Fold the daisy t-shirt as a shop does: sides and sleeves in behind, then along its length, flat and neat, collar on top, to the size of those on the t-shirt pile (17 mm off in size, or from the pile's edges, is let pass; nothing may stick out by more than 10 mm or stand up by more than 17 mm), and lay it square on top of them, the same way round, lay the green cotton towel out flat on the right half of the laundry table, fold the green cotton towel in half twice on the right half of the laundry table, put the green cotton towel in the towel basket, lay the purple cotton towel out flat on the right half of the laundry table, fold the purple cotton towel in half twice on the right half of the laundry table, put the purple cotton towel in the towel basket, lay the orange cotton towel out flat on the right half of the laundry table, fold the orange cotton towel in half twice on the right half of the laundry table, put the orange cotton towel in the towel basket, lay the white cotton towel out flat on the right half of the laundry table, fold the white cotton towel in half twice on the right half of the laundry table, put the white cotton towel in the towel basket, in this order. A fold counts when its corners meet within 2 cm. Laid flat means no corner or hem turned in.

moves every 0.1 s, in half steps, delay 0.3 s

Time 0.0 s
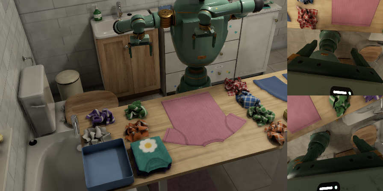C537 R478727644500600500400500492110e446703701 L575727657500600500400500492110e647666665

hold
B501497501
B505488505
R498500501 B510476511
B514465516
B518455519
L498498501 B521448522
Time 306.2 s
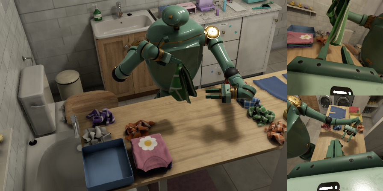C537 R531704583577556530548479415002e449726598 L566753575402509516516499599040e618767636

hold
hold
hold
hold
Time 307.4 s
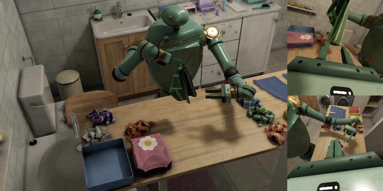C537 R531704583577556530548479415002e449726598 L566753575402509516516499599040e618767636

L463502502
L459502503498500501500
L462502504
L464502504
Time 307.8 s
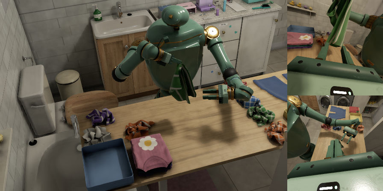C537 R531704583577556530548479415002e449726598 L561754575402508517517499599040e616767636

L468502503
L471502506
L473500508
L479500506
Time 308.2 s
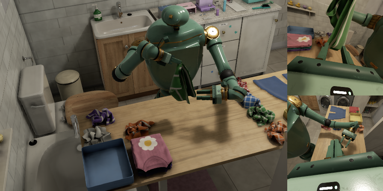C537 R531704583577556530548479415002e449726597 L553754576402508517517500599040e611770636

L487500504
L493500504
hold
hold
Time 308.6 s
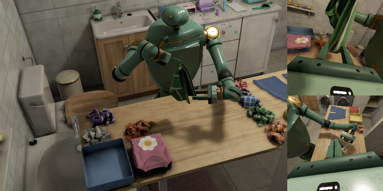C537 R531704583577556530548479415002e449726597 L548755577402509516517500599040e609771636

hold
L500498500500500500460
L501498502
hold
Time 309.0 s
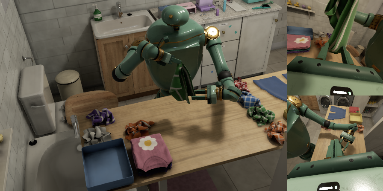C537 R531704583577556530548479415002e449726598 L547755577402508516517500599040e608772637

hold
hold
L501498502
L501496504
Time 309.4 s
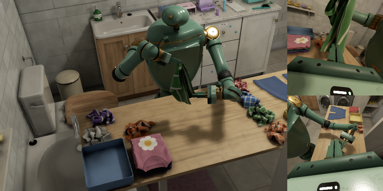C537 R531704583577556530548479415002e449726598 L547755577402508516517500599002e608772637

hold
hold
L501500504
hold
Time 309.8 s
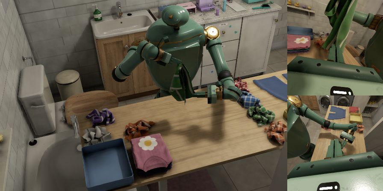C537 R531704583577556530548479415002e449726598 L547754577402508516516500599002e608772637

L499500504
hold
hold
hold
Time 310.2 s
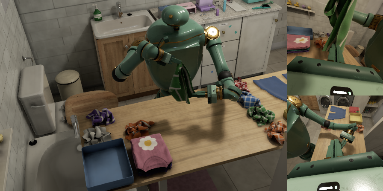C537 R531704583577556530548479415002e449726598 L547755578402508516516500599002e609772637

L501498502
hold
hold
hold
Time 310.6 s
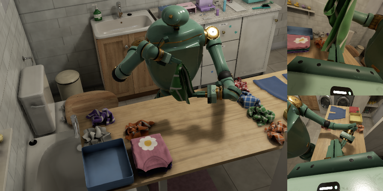C537 R531704583577556530548479415002e449726598 L547755578402508516517500599002e609773637

hold
hold
hold
hold
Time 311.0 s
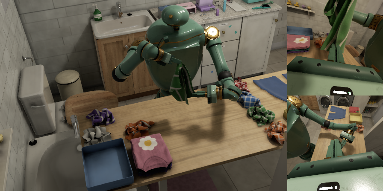C537 R531704583577556530548479415002e449726598 L547755578402508516517500599002e609773637

hold
hold
L509494504498496494500
R501500502499502498500 L523488508497492488500
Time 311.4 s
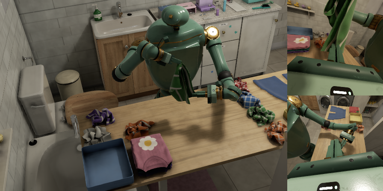C537 R531704583577556530548479415002e449726598 L547755578402508516516500599002e609773637

R502504501501504498500 L535480513494488485500
R502506499501504498500 L540474516493486483500e537500514
R499508498501504498500 L542470515493486481500e541494511
R499512498501506498500 L542468515492486479500e544488508
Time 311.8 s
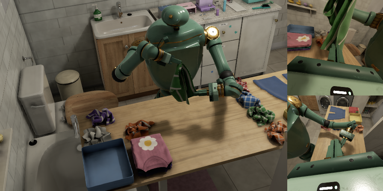C537 R531704583578555529547479414002e449726598 L551753579402514512512501599002e611773638

R501514498501506498500 L541466513492486479500
R502514499501504496500 L541464513494486479500
R502518499505504495500 L539464514493484475500
R503524497508506492500 L539462514492484473500
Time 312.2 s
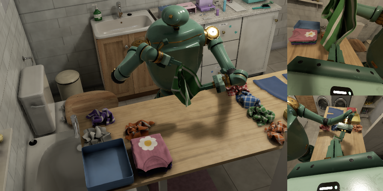C537 R531707582580554526543479412002e448729598 L560747582404529500502505600002e620772641

R503532497507506490500 L542458517494486471500
R503538497507506490500 L545454521495486468500
R503542495509506489500 L545450521495484466500
R503546495509504489500 L541448520493484467500
